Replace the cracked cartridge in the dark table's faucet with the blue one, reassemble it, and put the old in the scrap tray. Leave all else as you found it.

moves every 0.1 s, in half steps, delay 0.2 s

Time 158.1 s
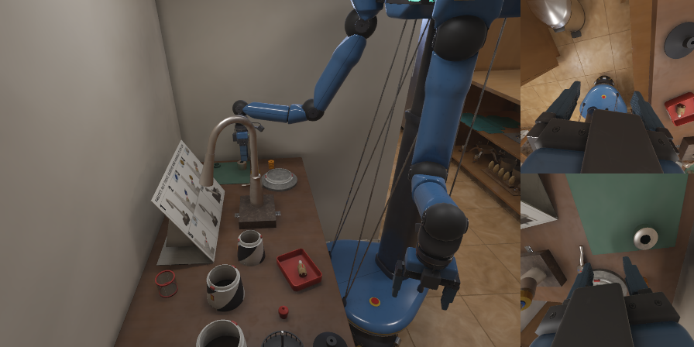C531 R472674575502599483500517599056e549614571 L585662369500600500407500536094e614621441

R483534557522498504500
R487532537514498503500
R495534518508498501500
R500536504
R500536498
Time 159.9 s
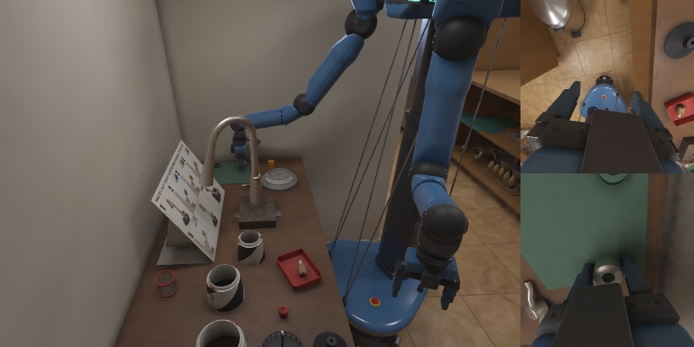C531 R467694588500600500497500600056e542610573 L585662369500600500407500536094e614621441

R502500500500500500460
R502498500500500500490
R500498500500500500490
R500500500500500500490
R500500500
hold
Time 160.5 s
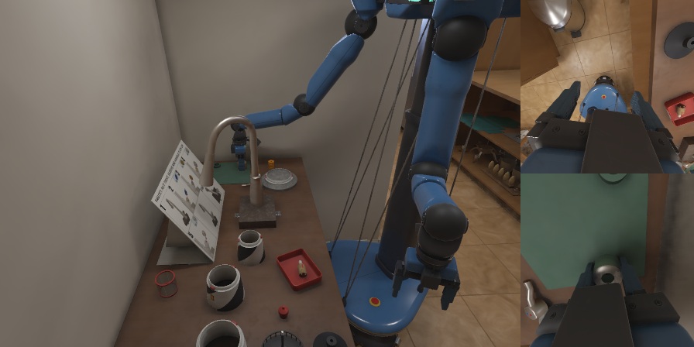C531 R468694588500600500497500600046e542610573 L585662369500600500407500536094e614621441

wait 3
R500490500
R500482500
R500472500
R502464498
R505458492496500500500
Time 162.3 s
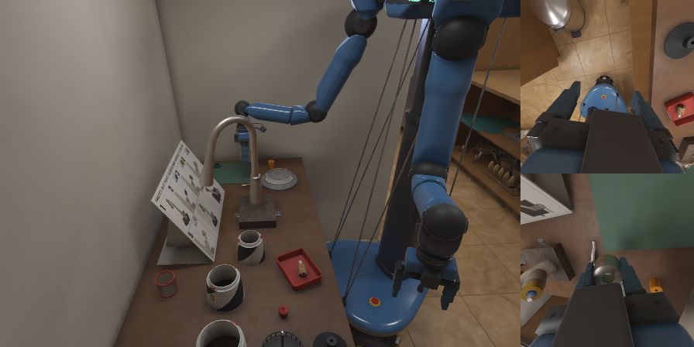C531 R476668560500594465498535594046e555617568 L585662369500600500407500536094e614621441

R526460424472500500500
R526458424472500500500
R524458428472500500500
R522460428472500500500
R522464430472500498500
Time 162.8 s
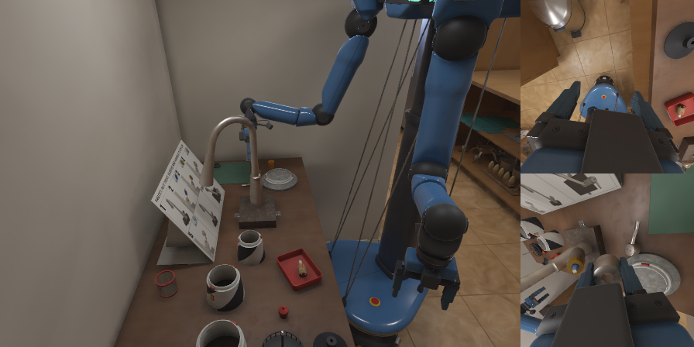C531 R484657539501582442498558582046e562619566 L585662369500600500407500536094e614621441

R517476441478500498500
R512490457486500501500
R504504470
R502514480498500500500
R501518484
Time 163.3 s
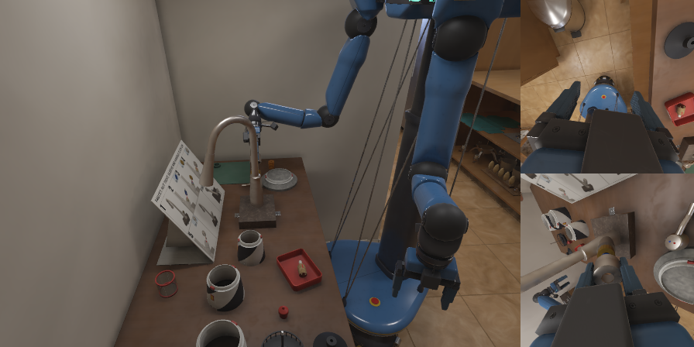C531 R487652524501571430498570571046e566621564 L585662369500600500407500536094e614621441

R501516486
R501512490
R500508494
hold
R500500500
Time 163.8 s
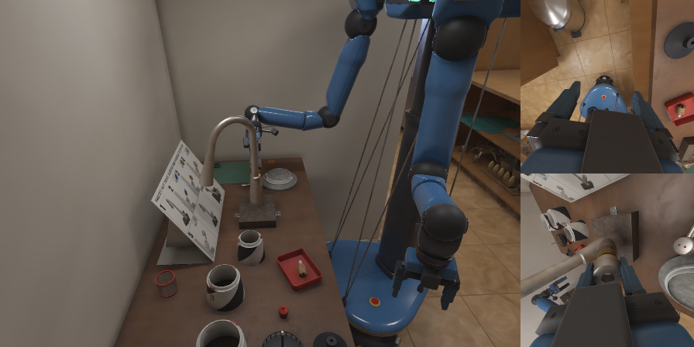C531 R488656521502571429498571571046e566621563 L585662369500600500407500536094e614621441

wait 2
R498500498
R496502496
R496504496
R498504498
R500502498
hold
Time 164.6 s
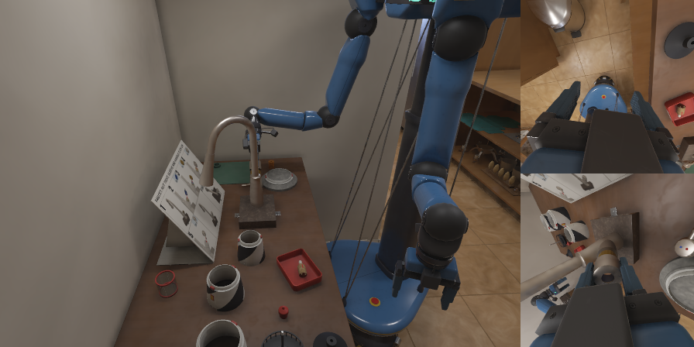C531 R487657520502571429498571571046e566620563 L585662369500600500407500536094e614621441

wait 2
R500500498
R500502498
R500504498
R500504498
R500504498
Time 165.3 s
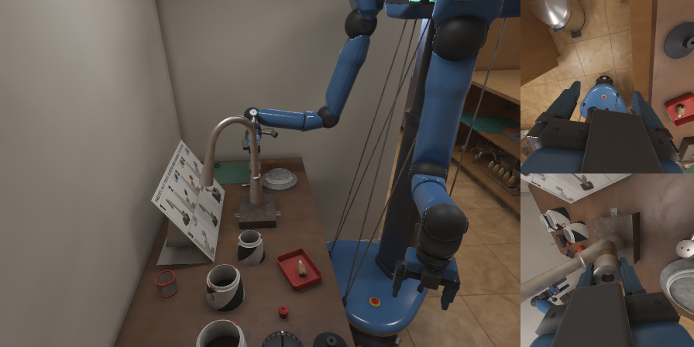C531 R487658520502571429498571571046e566621563 L585662369500600500407500536094e614621441

R500506496
R500506494
R500508494
R501510490
R501512488
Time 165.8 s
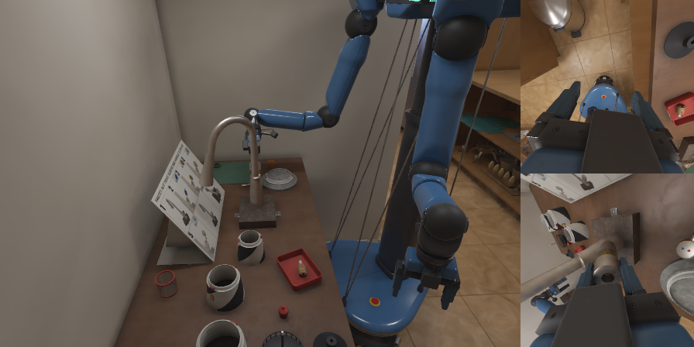C531 R487658520502570429498571570046e565620563 L585662369500600500407500536094e614621441

hold
hold
hold
hold
hold
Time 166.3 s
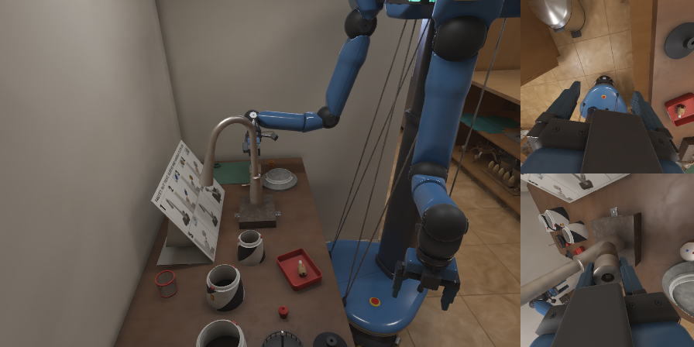C531 R487660518502571430498570571046e566621562 L585662369500600500407500536094e614621441

R500500500
R500502500
hold
hold
hold
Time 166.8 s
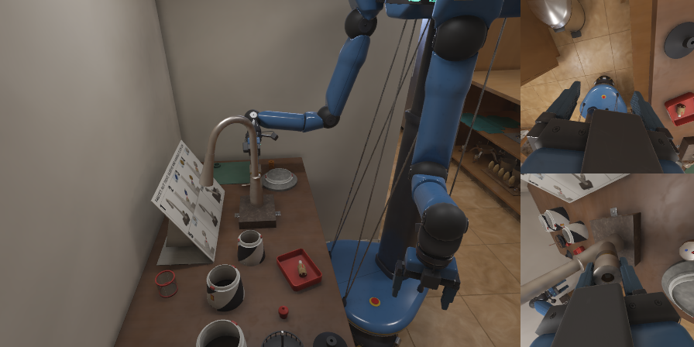C531 R487660518502571429498571571046e566621563 L585662369500600500407500536094e614621441

R500504498
R500508494
R501510492
R501510490
R501508490
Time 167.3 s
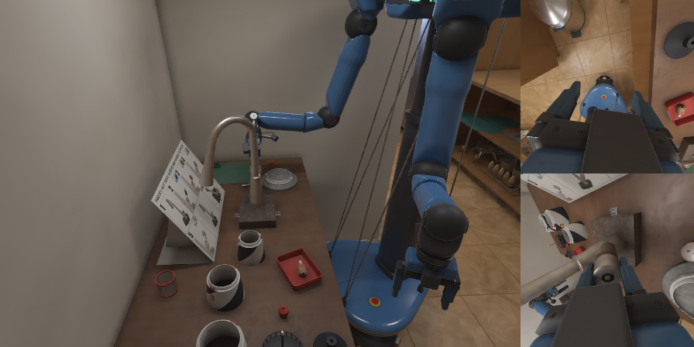C531 R487661517502571429498571571046e566621562 L585662369500600500407500536094e614621441

R501506492
R500506494
R500504496
R500504496
R500504498
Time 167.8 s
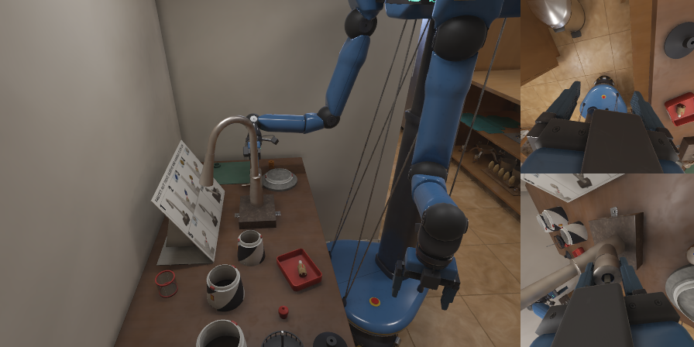C531 R487663515502571429498571571046e566621562 L585662369500600500407500536094e614621441

R500506498
R500506496
R500508496
R500508496
R500510494
hold
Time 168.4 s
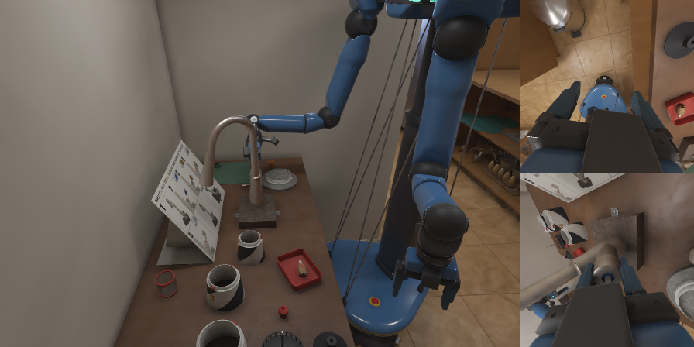C531 R487663514501571429498571571046e566620562 L586662369500600500407500536094e614621441

hold
hold
R498512494
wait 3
R498508496
R498506498
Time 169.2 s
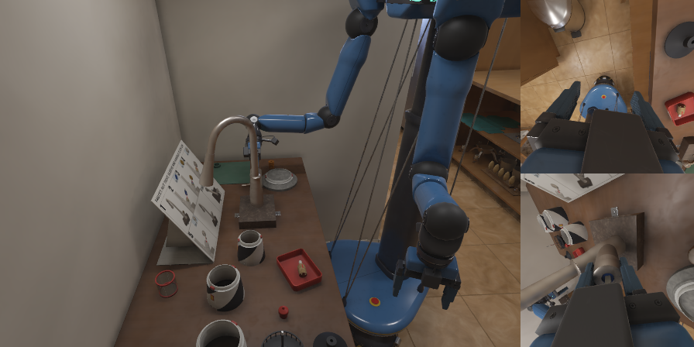C531 R487663514501571429498571571046e566620562 L586662369500600500407500536094e614621441

R500504498
R500502500
hold
R500502502
R500500502
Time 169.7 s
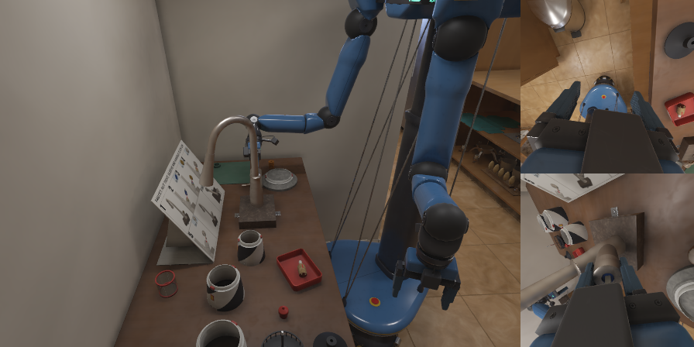C531 R487663514501571429498571571046e566621562 L585662369500600500407500536094e614621441

hold
hold
hold
R500500504
R500498504
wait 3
R498500504
R498502502500500500514
R498502502500500500509
hold
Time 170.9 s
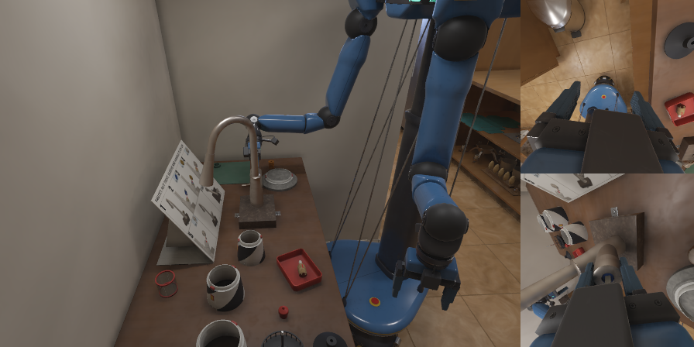C531 R487663514501571429498571571046e566621562 L585662369500600500407500536094e614621441

hold
R500500500
hold
hold
R500496504
